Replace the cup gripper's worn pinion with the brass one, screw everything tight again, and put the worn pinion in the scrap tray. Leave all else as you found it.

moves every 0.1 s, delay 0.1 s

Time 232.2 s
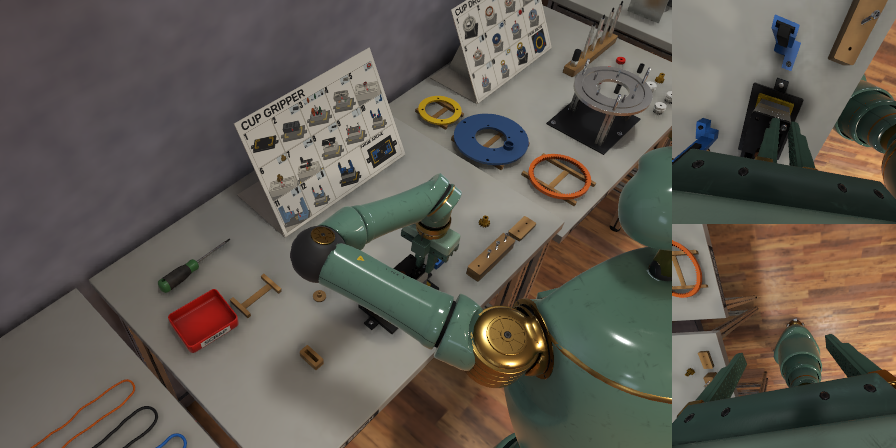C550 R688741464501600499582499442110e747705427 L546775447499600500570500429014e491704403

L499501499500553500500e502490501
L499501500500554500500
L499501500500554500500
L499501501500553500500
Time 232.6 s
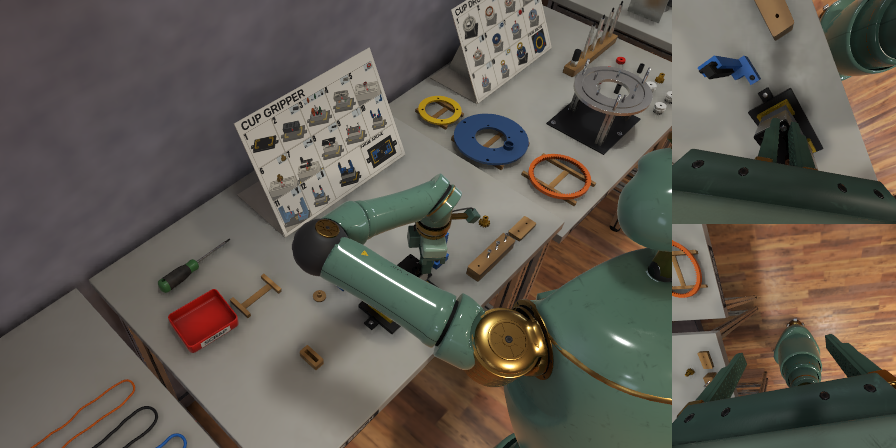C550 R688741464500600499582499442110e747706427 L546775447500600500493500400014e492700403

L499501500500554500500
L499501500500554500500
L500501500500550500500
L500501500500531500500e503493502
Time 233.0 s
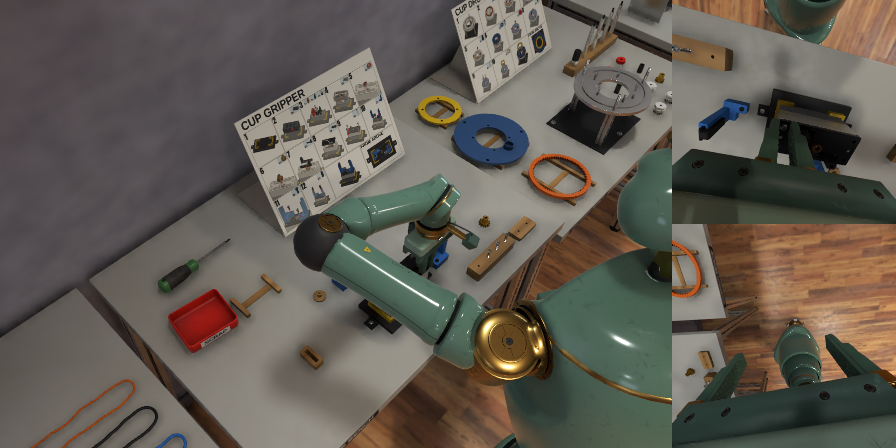C550 R688741464501600499582499442110e747706427 L545775447500600500422500437014e493698403

L500501500500507500486
L500501500500479500500
L500501500500456500500
L500501500500446500500
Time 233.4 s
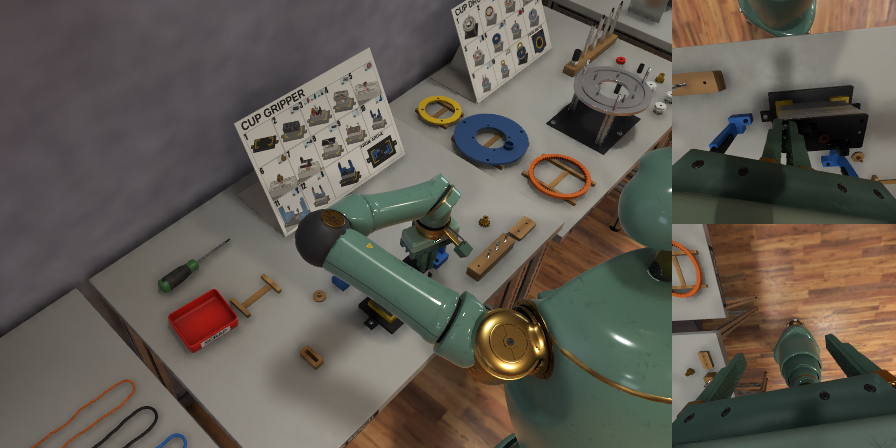C550 R688741464501600499582499442110e747705427 L545775448500600500414500449008e494696404

L500501500501444500500
L500501500501445500500
L500501500500445500500
L500501500500444499500
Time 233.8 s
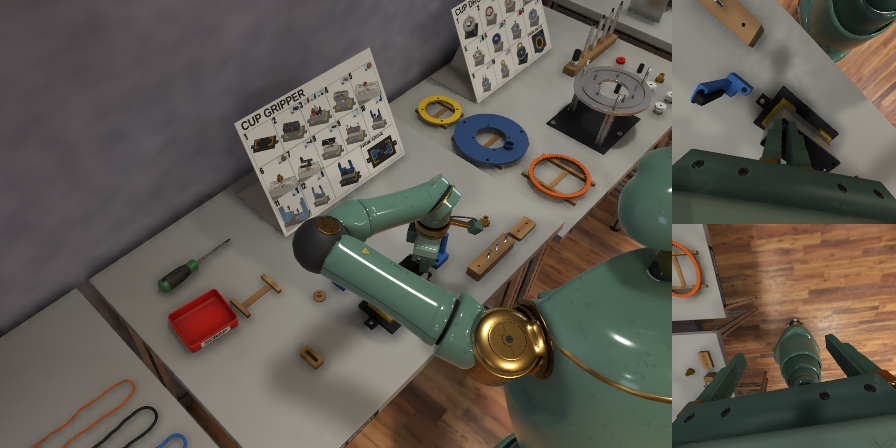C550 R688741464501600499582499442110e747705427 L545775447499600501479500402008e492700403

L500501500500445499500
L500501500500446500500e498507499
L500500500500445500500
L500501500500446500500
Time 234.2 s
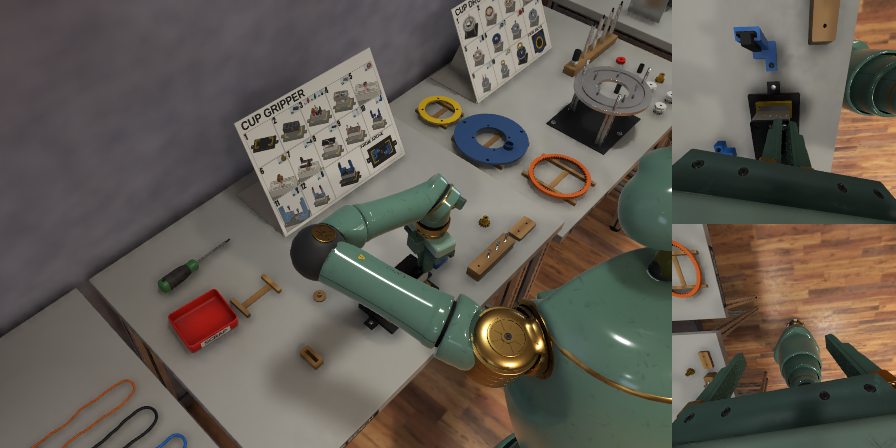C550 R688741464501600499582499442110e747705427 L546775447500600500559500419008e491704402

L500501500500444500500
L500501500500445500500
L500501500500446500500
L500502500500446500500e499507499
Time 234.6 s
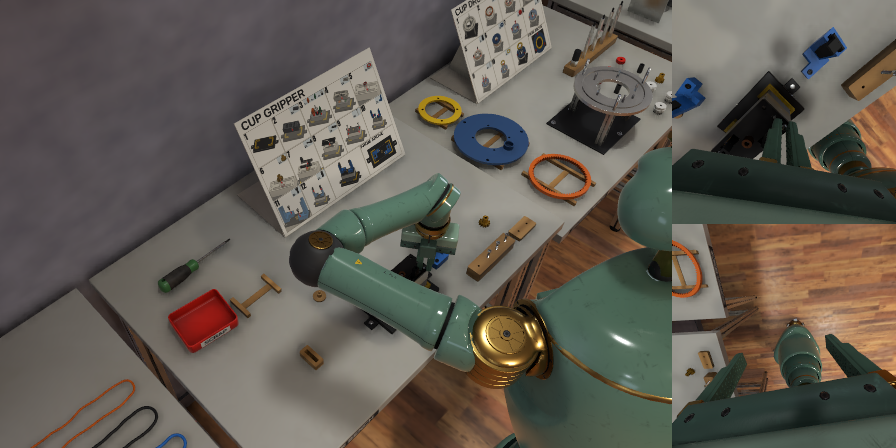C550 R688741464501600499582499442110e747705427 L546775447500600500599500489008e491708402

L500502500500445500500
L500502500500445500500
L500502500500445500500
L500502500500445500500
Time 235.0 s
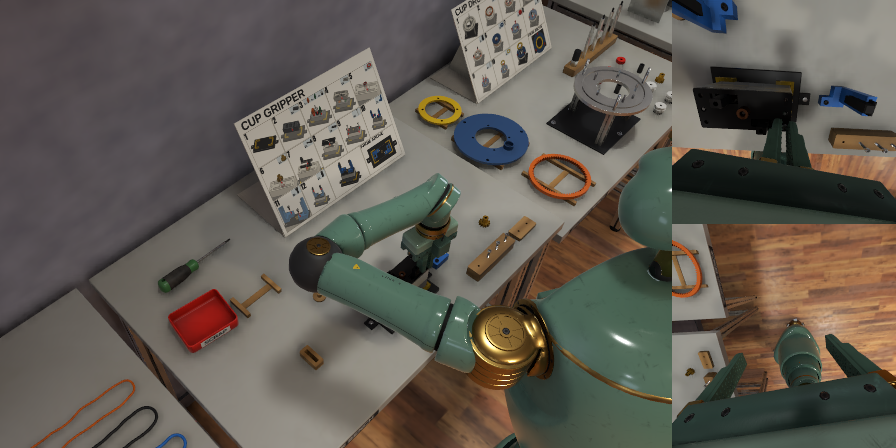C550 R688741464501600499582499442110e747705427 L546775447500600500576500565008e490711402

L500502500500445500500
L500502500500445500500
L500501500500450500500
L500501500500468500500
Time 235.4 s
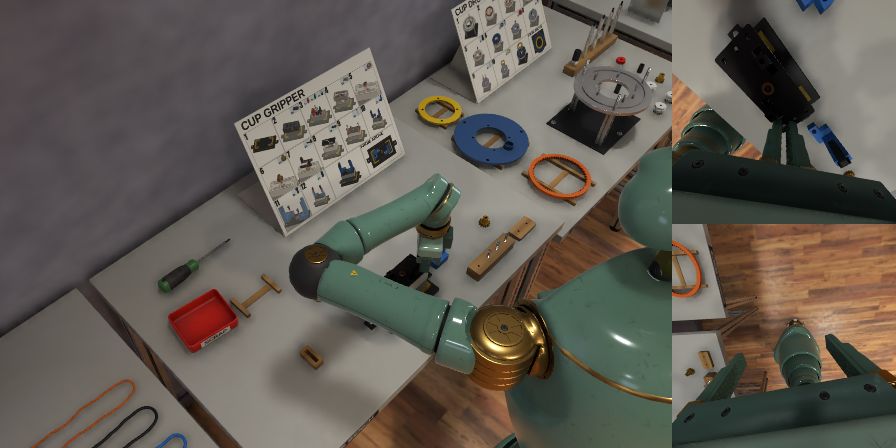C550 R688741464501600499582499442110e747705427 L546775448500600500503500600008e490716401

L500502500500488499500
hold
hold
L500501500500523500514e500493501
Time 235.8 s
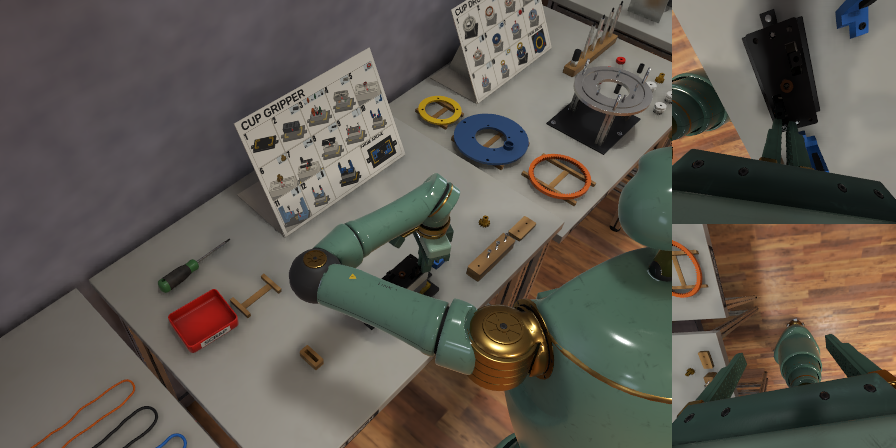C550 R688741464501600499582499442110e747705427 L546775448501600500474500597008e490718401

L500501500500546500506
L501501500500554500500
L500501500501554500500
L500501500501554500500
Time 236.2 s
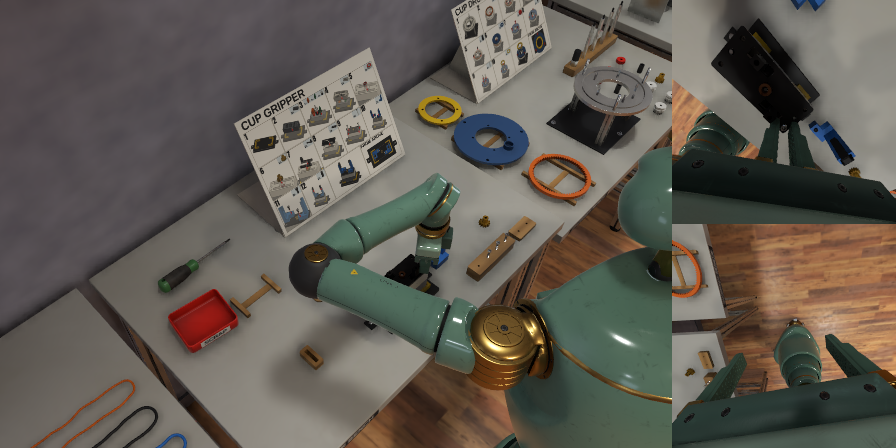C550 R688741464501600499582499442110e747705427 L546775448500600499529501596014e490714401

L500501500500554500500
L500501500500554500500
L499501500500554500500e501488501
L499501500500554500500
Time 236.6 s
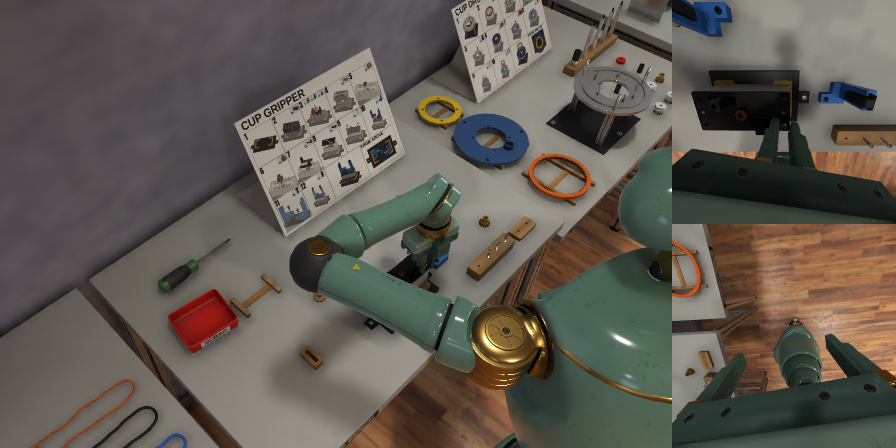C550 R688741464501600499582499442110e747705427 L546775447500600500590500543014e490711402

L500501500501554500500
L500501500500553500500
L499501500500554500500
L499501500500554500500
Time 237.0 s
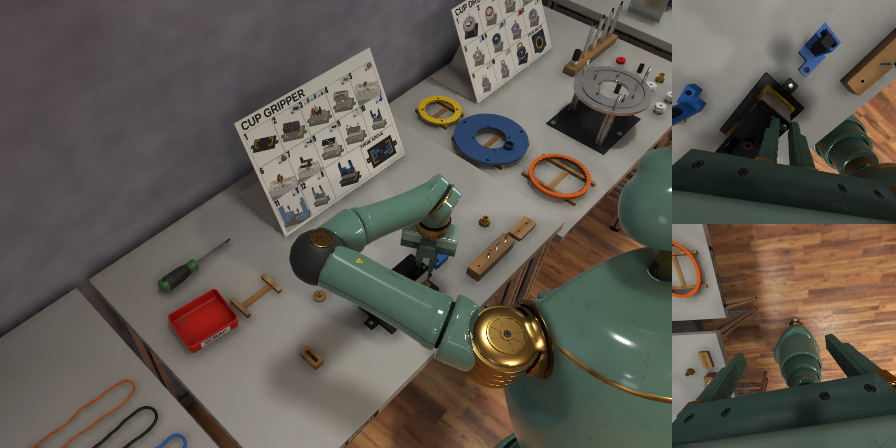C550 R688741464501600499582499442110e747705427 L546775447499600500593500462014e491706402

L499501499500554500500
L500501500500553500500
L500501500500554500500e503488502
L499501500500554500500
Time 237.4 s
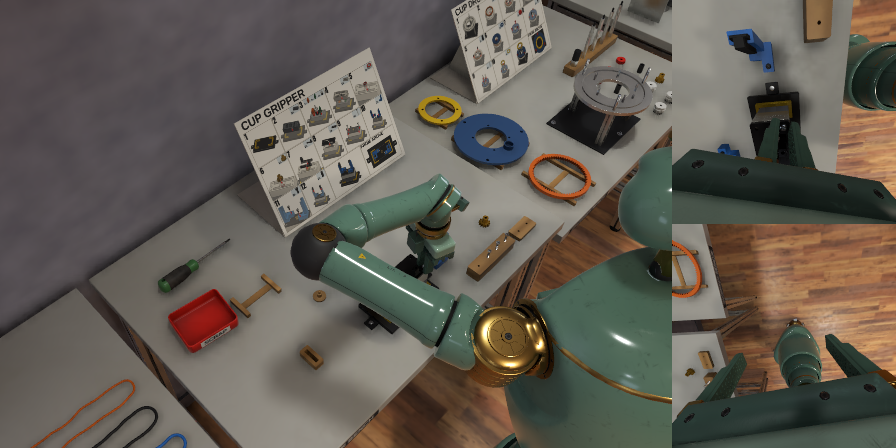C550 R688741464501600499582499442110e747705427 L546775447500600500535500406014e492703403

L499501500500554500500
L499501500500554500500
L498501500500553500500
L498501500500553500500
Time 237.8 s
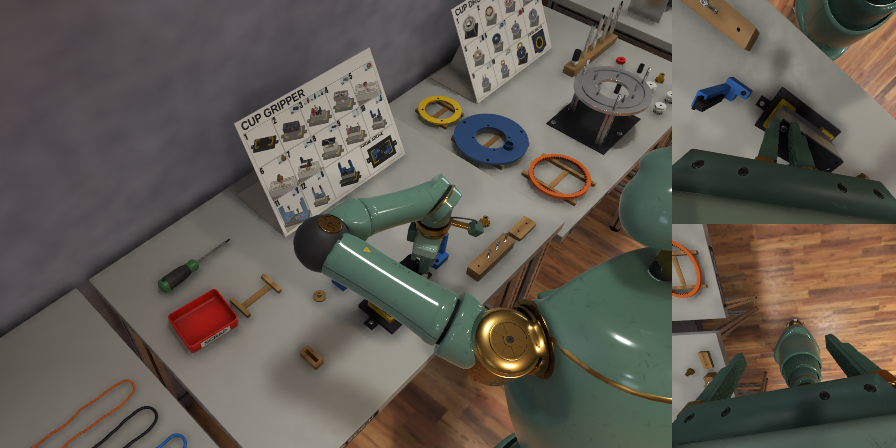C550 R688741464500600499582499442110e747705427 L546775447500600501454500411014e493698403

L499501500500551500500
L500501500500531500500
L500501500500507500486
L499501500500478500500
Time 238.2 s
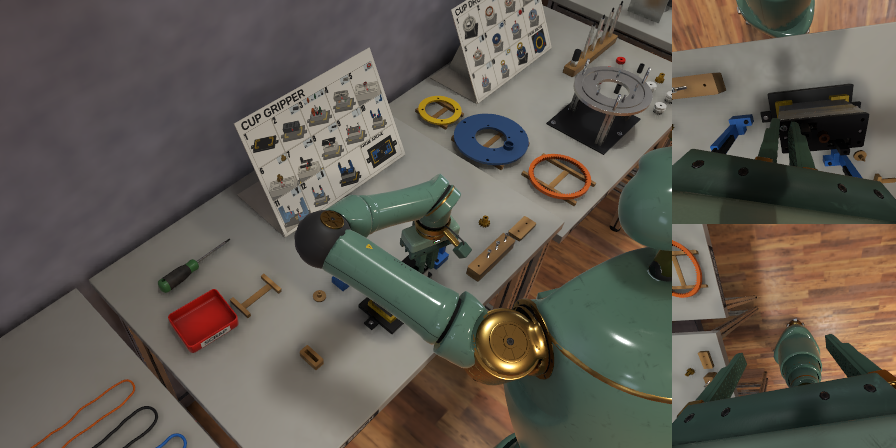C550 R688741464501600499582499442110e747705427 L545775448500600500408500460014e493696403

L499501500500456500500
L499501500500447500500
L499501500500445500500
L499501500500445500500e498507499
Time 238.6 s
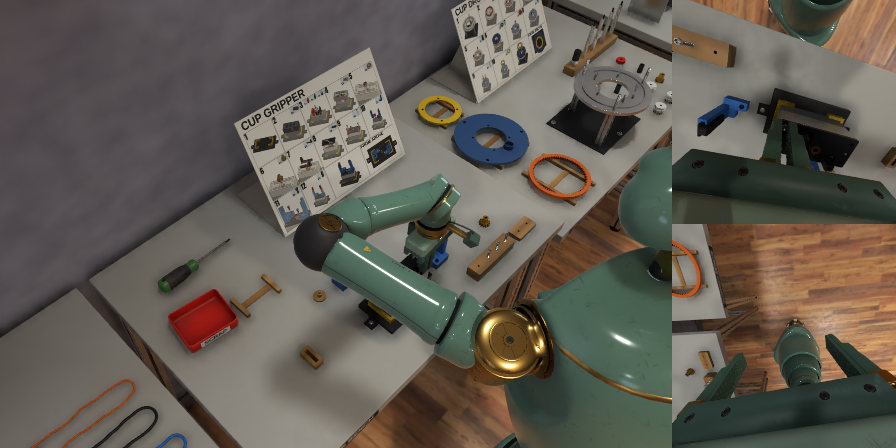C550 R688741464500600499582499442110e747705427 L545775447500600500441500419008e493698403

L499501500500444500500
L499501500500444500500
L499501500500445500500
L499501500500445500500
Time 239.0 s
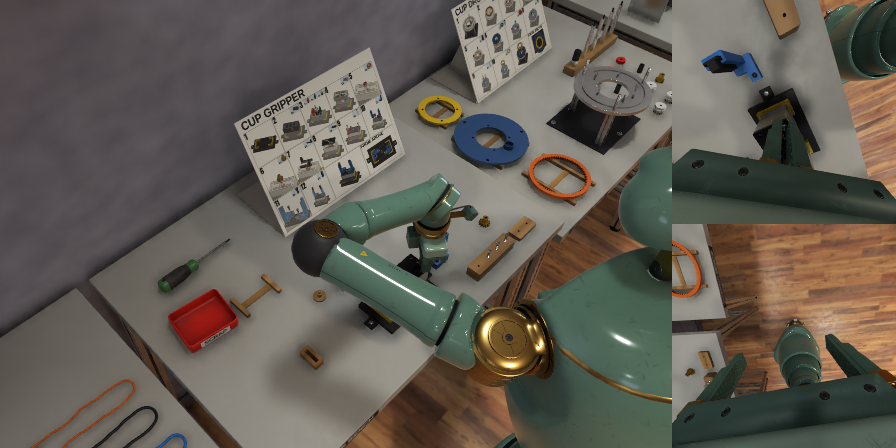C550 R688741464501600499582499442110e747705427 L545775447500600500520500402008e492702403

L499501499500445500500
L500501499500445501500e499506500
L500501499500445501500
L500501499500445500500
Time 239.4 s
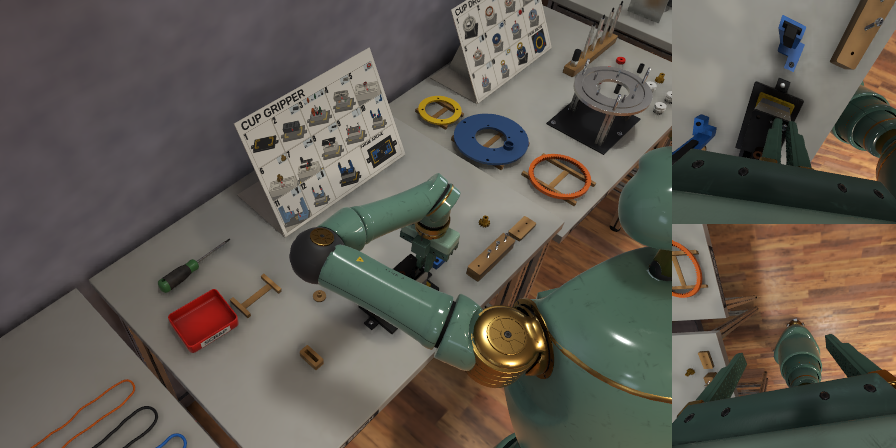C550 R688741464501600499582499442110e747705427 L546775447500600500586500449008e491705402

L500501499500445499500
L500501499500445500500
L500501499500445500500
L500501499500445500500e499507499
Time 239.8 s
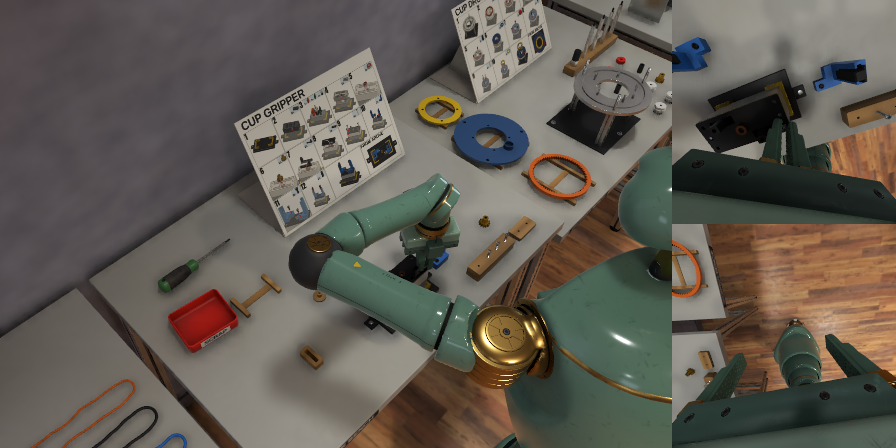C550 R688741464501600499582499442110e747705427 L546775447500600500596500529008e490709402

L500501499500445499500
L500501500500445499500
L500501500499445500500
L500501500499445500500
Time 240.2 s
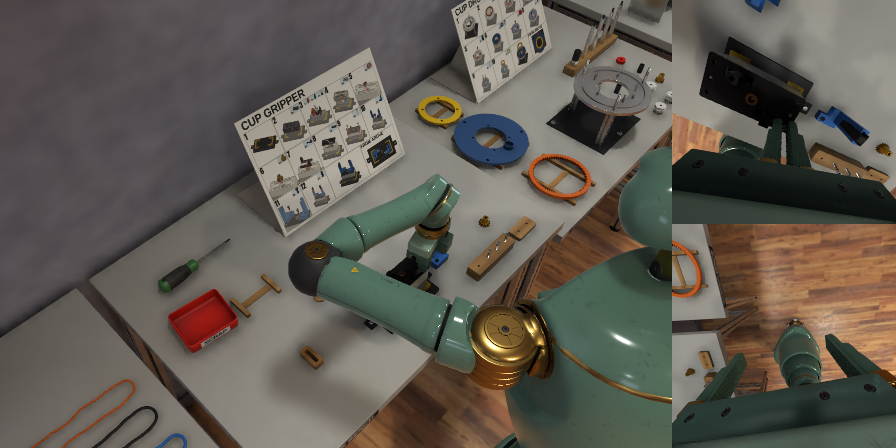C550 R688741464501600499582499442110e747705427 L546775447500600500543500590008e490713401

L500501500500449500500
L500501500500468500500
L500501500500488500500
hold
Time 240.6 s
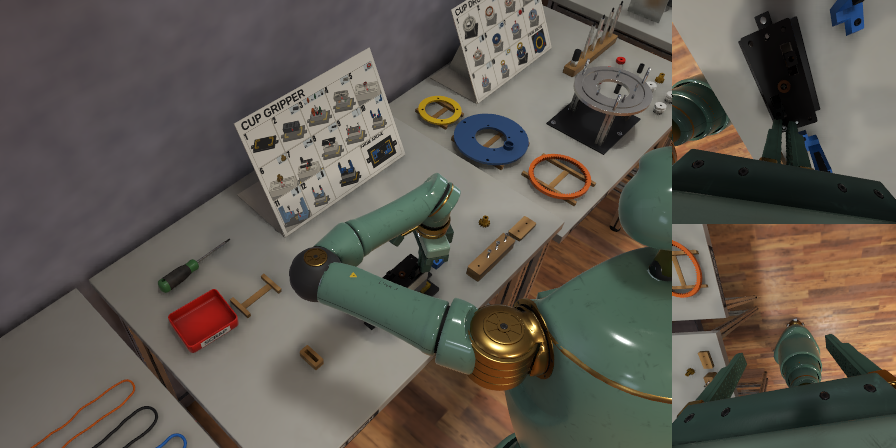C550 R688741464501600499582499442110e747705427 L546775448500600500477500597008e490717401

hold
L500501500501522500514
L500501500500545500506
L501500500500553500500e500488502
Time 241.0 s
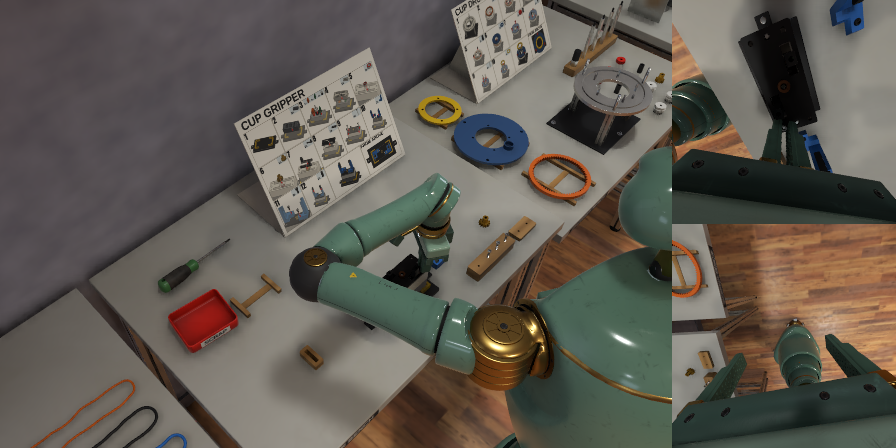C550 R688741464501600499582499442110e747705427 L546775448500600500488500599019e490717401

L501500500500554500500
L500500500500554500500
L499500500500554500500
L499500499500554500500
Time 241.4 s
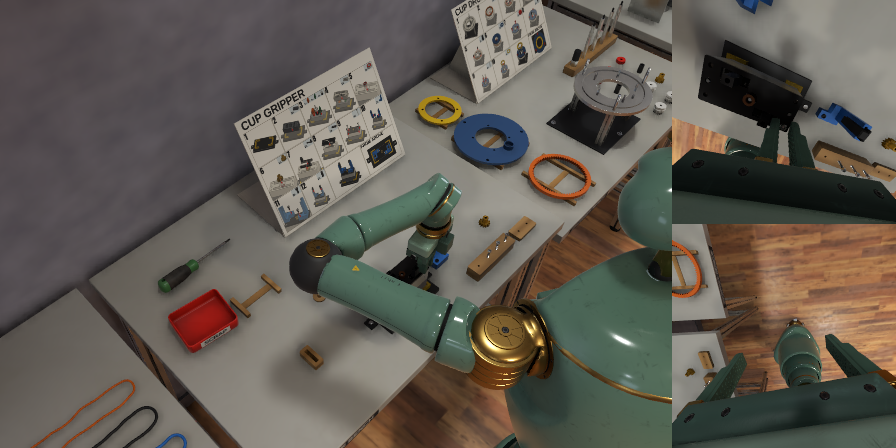C550 R688741464501600499582499442110e747705427 L547775447500600500565500576014e490712402

L500500499500554500500
L500500499500554500500e501489500
L500500500500554500500
L500500500500554500500
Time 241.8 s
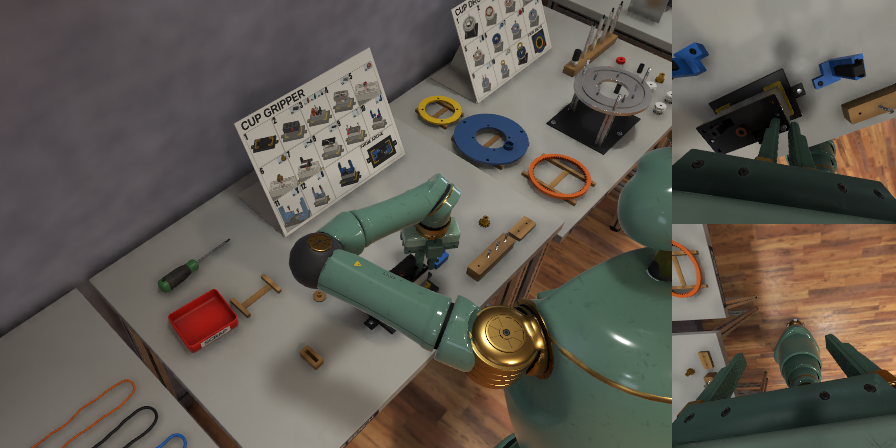C550 R688741464501600499582499442110e747705427 L546775447500600500600500503014e491708402

L500500499500554500500
L500500500500554500500
L500500500500553500500
L500500500500554500500
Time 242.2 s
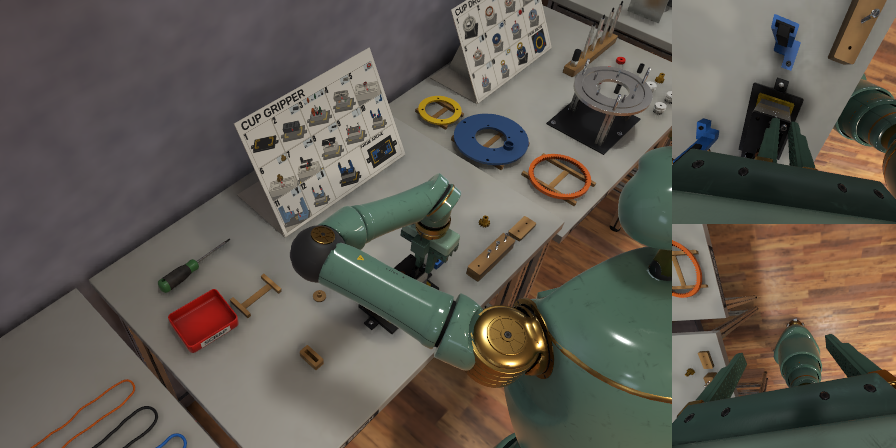C550 R688741464501600499582499442110e747705427 L546775447499600500569500428014e491704402

L499500499500554500500e502491501
L500500500500553500500
L500500500500553500500
L499500500500553500500
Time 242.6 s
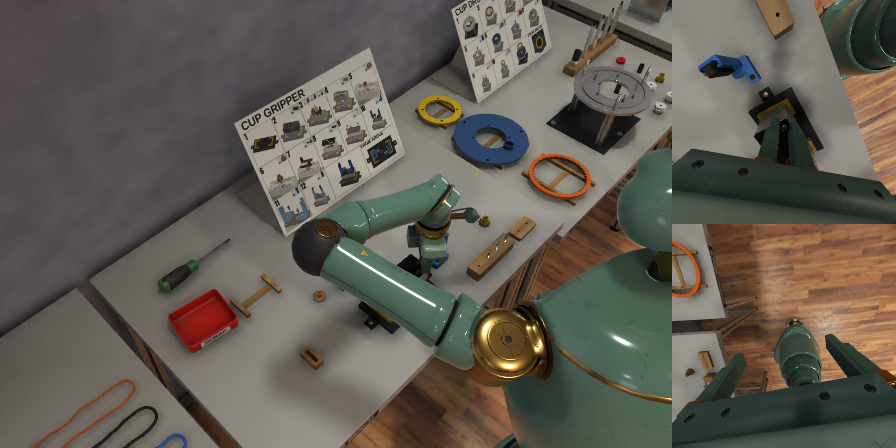C550 R688741464501600499582499442110e747706427 L545775447500600500493500400014e492700403

L499500499500554500500
L500500499500555500500e504490502
L500500500500551500500
L500500500500530500500
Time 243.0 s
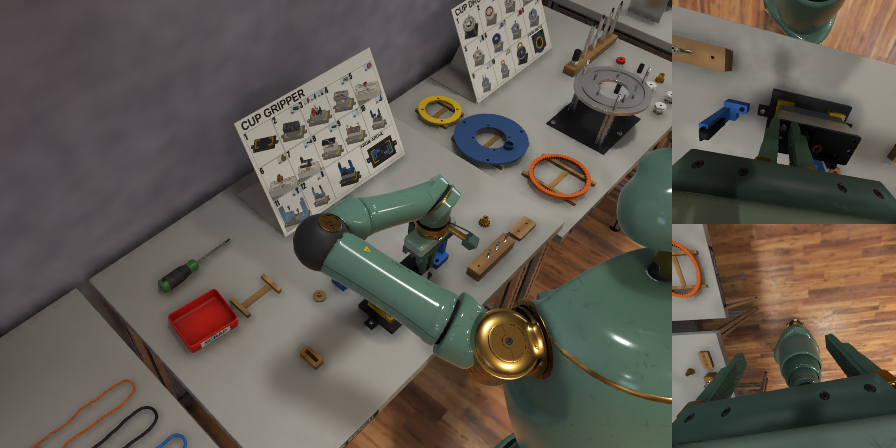C550 R688741464501600499582499442110e747705427 L545775448500600500422500438014e493697403

L500500500500506500486
L500500500500478500500
L500500500500456500500
L500500500500447500500
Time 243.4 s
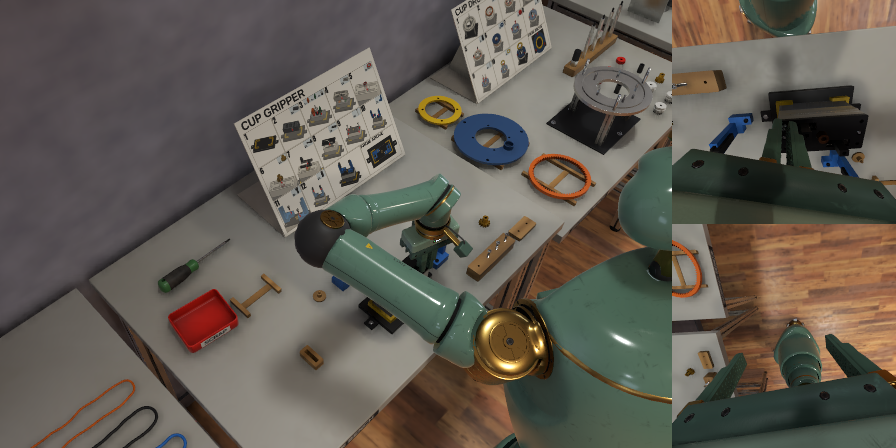C550 R688741464501600499582499442110e747705427 L545775448500600500415500448008e493696403

L499500500500446500500
L499500500500446500500
L499500500500446500500
L499500500500446500500e498507499
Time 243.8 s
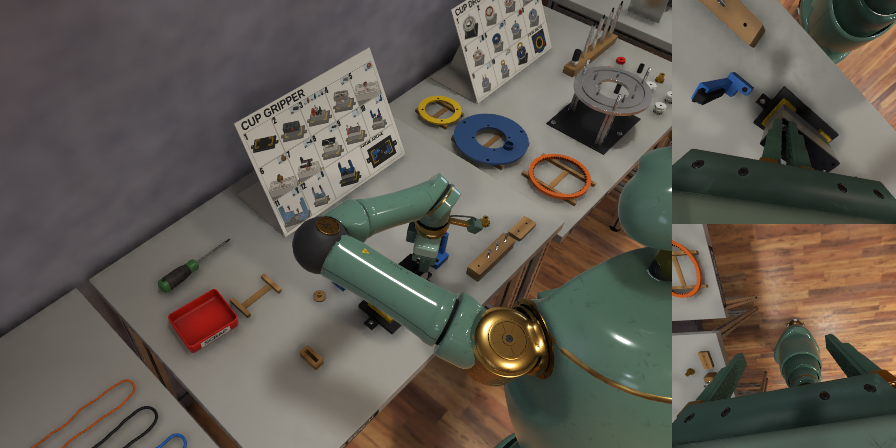C550 R688741464501600499582499442110e747705427 L545775447500600500480500402008e492700403

L499500500500447500500
L499500500500446500500
L499500500500446500500
L500500500500446501500
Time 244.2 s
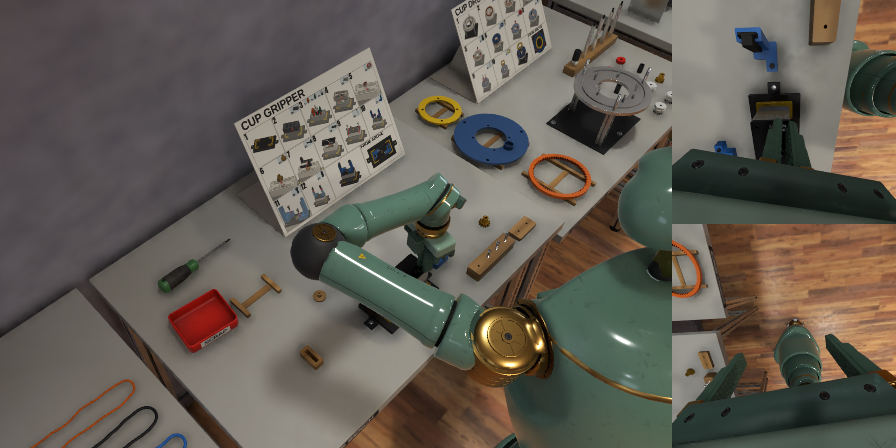C550 R688741464500600499582499442110e747705427 L546775447500600500559500419008e491704402

L500500500500446501500e499506500
L500500500500447500500
L500501499500446500500
L500501499500446500500
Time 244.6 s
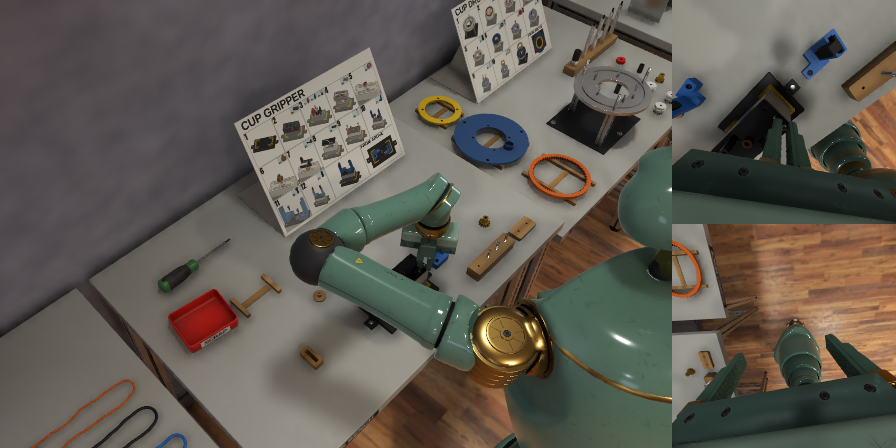C550 R688741464501600499582499442110e747705427 L546775447500600500599500489008e491707402

L500501499500446500500
L500501499500447500500e499507499
L500501499500446500500
L500501499500446500500
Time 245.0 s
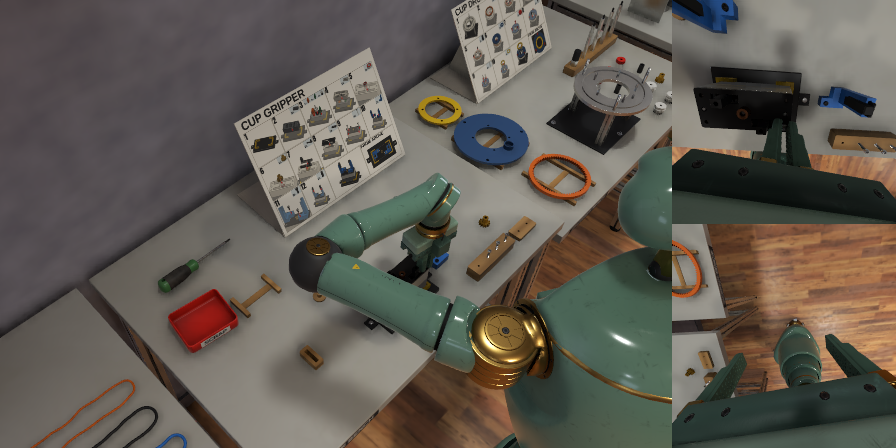C550 R688741464501600499582499442110e747705427 L546775447500600500575500566008e490711402

L500501499500446500500
L500501499500447500500
L500501500500451499500
L500501500500469499500
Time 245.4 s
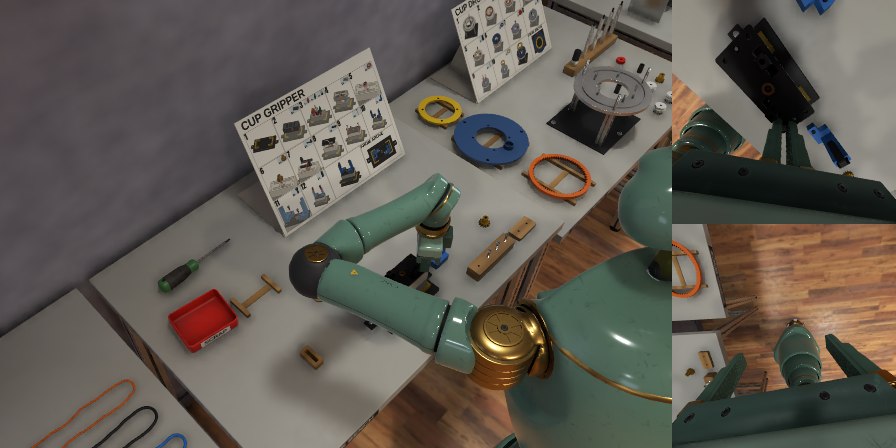C550 R688741464501600499582499442110e747705427 L546775448500600500502500600008e490715401

L500501500500490500500
hold
hold
L500501500500524500514
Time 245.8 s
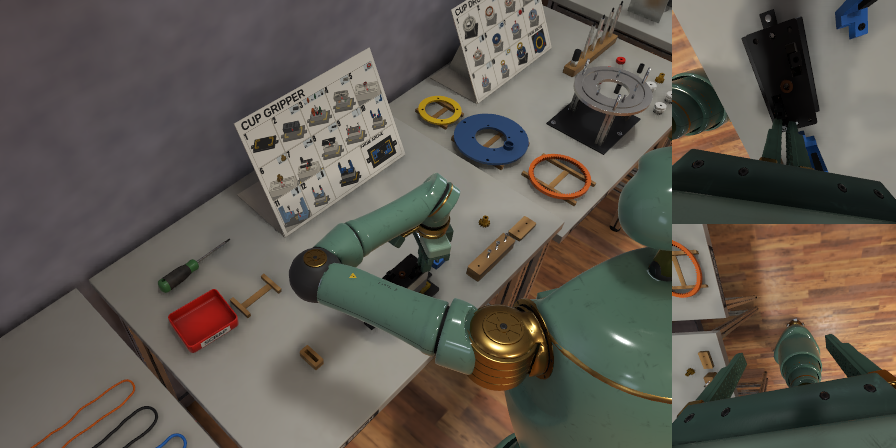C550 R688741464501600499582499442110e747705427 L546775448500600500474500596008e490717401

L500501499500547500506e500488501
L500500499500554500500
L500500500500554500500
L501500500500554500500
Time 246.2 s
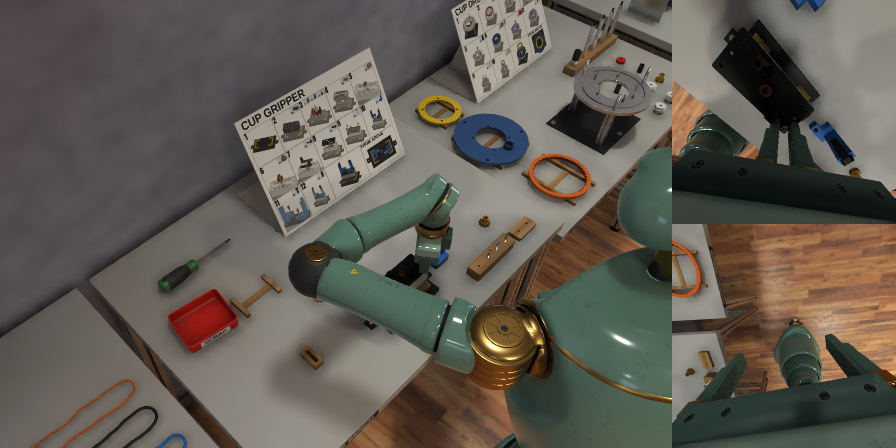C550 R688741464501600499582499442110e747705427 L546775447500600500529500596014e490713401

L501500499500555500500
L501500499501553500500
L501500500501553500500
L500500500500554500500
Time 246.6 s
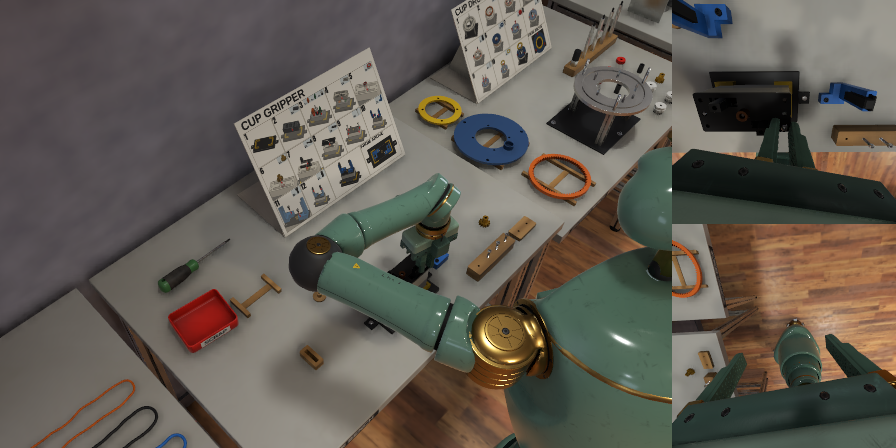C550 R688741464501600499582499442110e747705427 L546775447500600500590500543014e490710402

L499501500500554500500e502488501
L499501500500554500500
L499501500500553500500
L499501499500554500500
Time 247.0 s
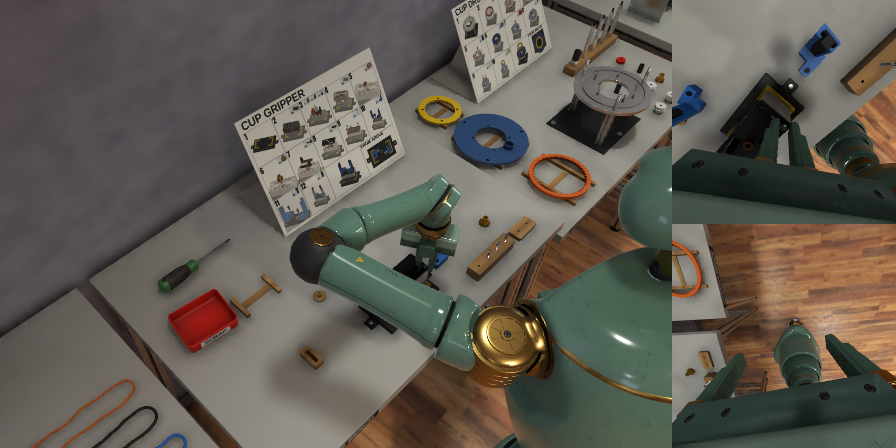C550 R688741464501600499582499442110e747705427 L546775447500600500593500462014e491705402

L499501500500554500500
L499501500500553500500
L500501500500554500500
L500500500500554500500
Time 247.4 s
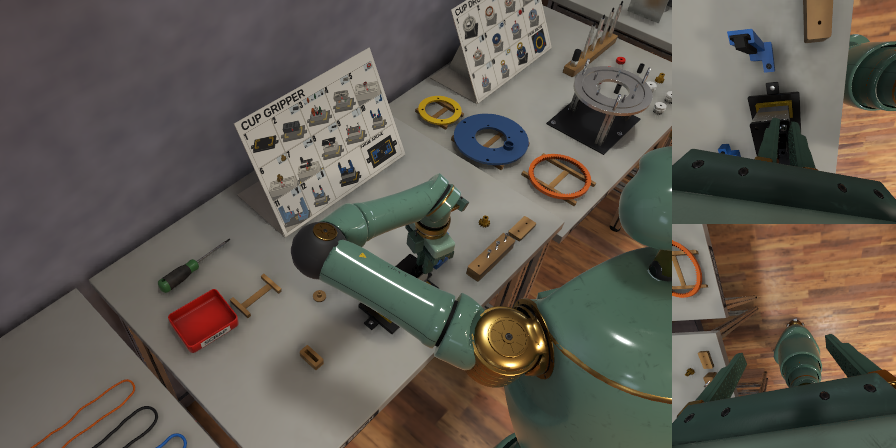C550 R688741464501600499582499442110e747705427 L545775447500600500535500406014e492702403

L500501500500553500500
L500500500500554500500
L500500500500554500500e502491501
L500501500500553500500
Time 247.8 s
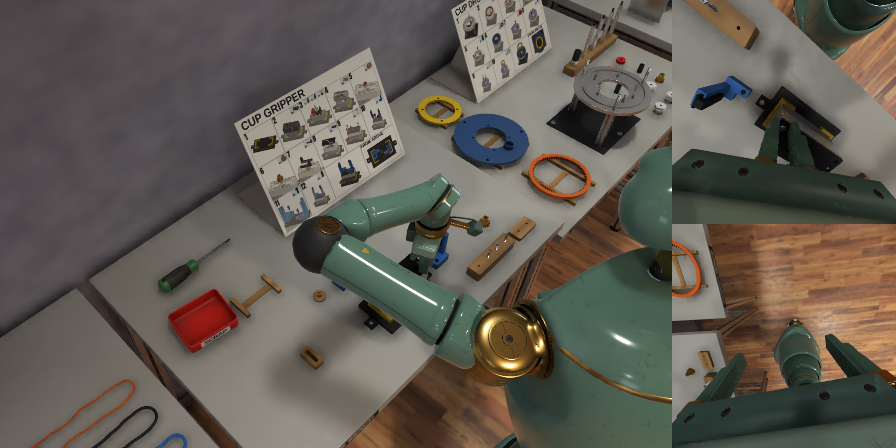C550 R688741464501600499582499442110e747705427 L545775447500600500454500411014e493699403

L500500500500550500500
L500500500500532500500
L500500500500507500486
L500500499500478500500
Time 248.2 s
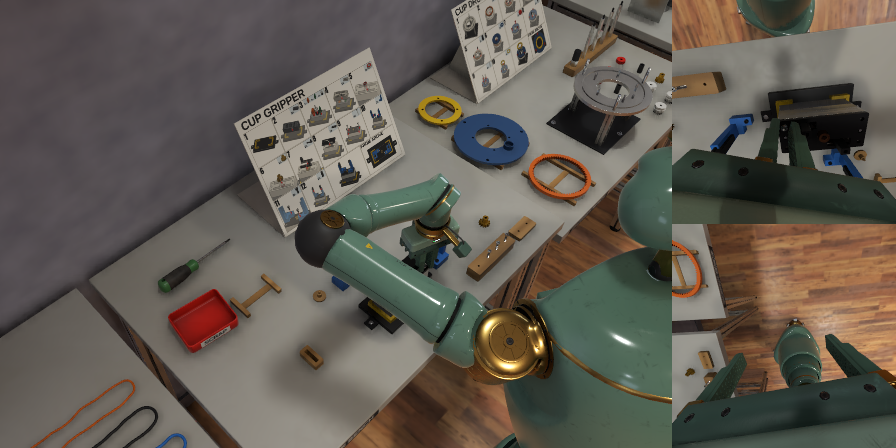C550 R688741464501600499582499442110e747705427 L545775448500600500408500460014e494696404

L500501500500456500500
L500501499500447500500e498505499
L500501499500446500500
L500501499500446500500
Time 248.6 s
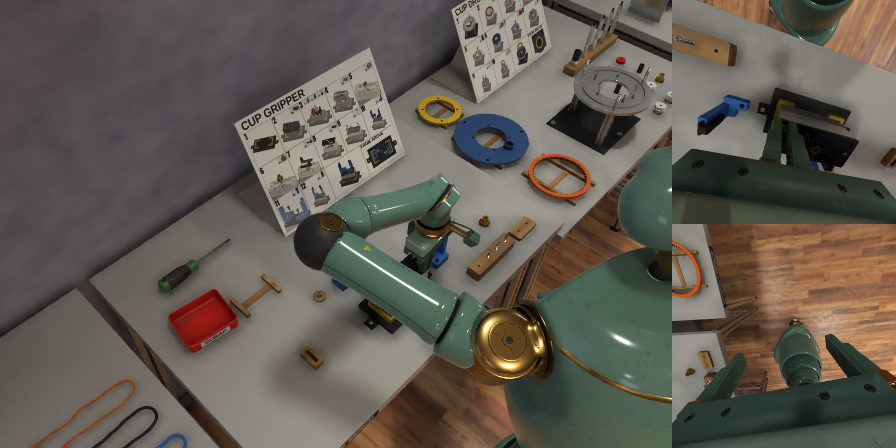C550 R688741464501600499582499442110e747705427 L545775448500600500442500418008e493698403

L499500499500445500500
L499500499500446500500
L500500499500445500500
L500500499500446500500
